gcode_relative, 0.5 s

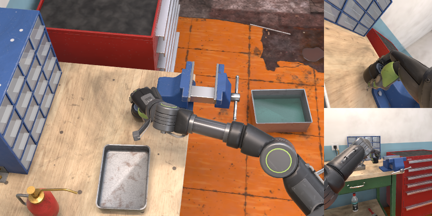R 720 -4 981, 26 -5 -96, 95 -15 27, 55, tips 15 10 113, 26 84 113, 6 77 114, -12 48 56, -25 45 51. Camera 95 349 2057, 45 -32 -83, -61 -80 -3

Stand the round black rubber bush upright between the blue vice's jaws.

G91 G1 X-24.0 Y-73.7 Z78.5 A0.3 B0.6 C-11.0 S38.9
M100 (thumb) 0.6 2.7 -2.2
M100 (index) -0.2 -0.4 -1.1
M100 (middle) 0.2 -1.3 -0.9
M100 (little) -0.2 0.9 0.0
